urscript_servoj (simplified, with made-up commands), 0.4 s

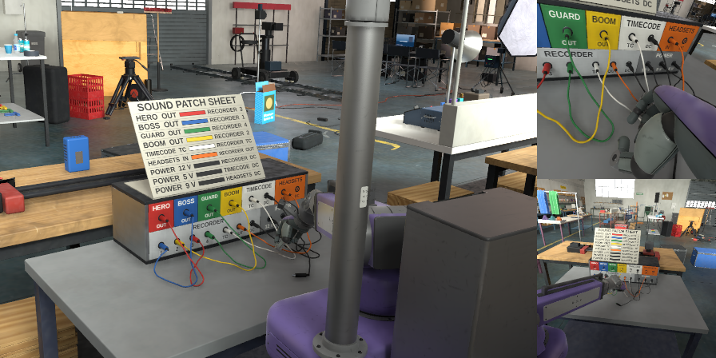R joints 23 78 26 27 -39 2, 655 -153 76, 22 40 -89, 87 -50 -1, 7, tips 18 29 104, 18 66 105, 6 36 86, -9 32 78, -18 32 70. Torso joints 654. Base. Camera -695 729 751, 81 -51 -28, -52 -85 4
servoj([0.3942, 1.3591, 0.026, 0.4742, -0.6838, 0.0262])
rq_move(236)
set_thumb([0.018, 0.029, 0.104])
set_index([0.018, 0.066, 0.105])
set_middle([0.006, 0.036, 0.086])
set_ring([-0.009, 0.032, 0.078])
set_little([-0.018, 0.032, 0.070])
set_torso([0.654])
set_base([0.000, 0.000, 0.0000])

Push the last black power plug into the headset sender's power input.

servoj([0.5175, 1.2893, 0.017, 0.6763, -0.7337, -0.3099])
rq_move(237)
set_index([0.017, 0.066, 0.105])
set_middle([0.006, 0.036, 0.087])
set_ring([-0.009, 0.031, 0.078])
set_little([-0.017, 0.032, 0.071])
